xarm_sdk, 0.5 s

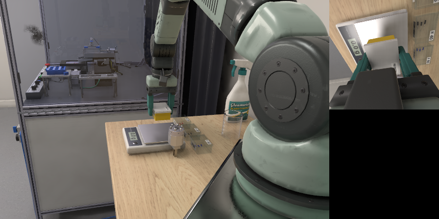R 440 -414 118, 0 0 -100, -71 -70 0, 60. Camera 4 327 465, 46 -81 -37, -86 -50 4
arm.set_servo_cartesian([439.6, -413.6, 117.7, -179.9, -0.1, -45.3])
arm.set_gripper_position(546)

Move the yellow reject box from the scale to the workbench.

arm.set_servo_cartesian([410.2, -348.2, 158.5, -179.9, 0.1, -45.3])
arm.set_gripper_position(526)
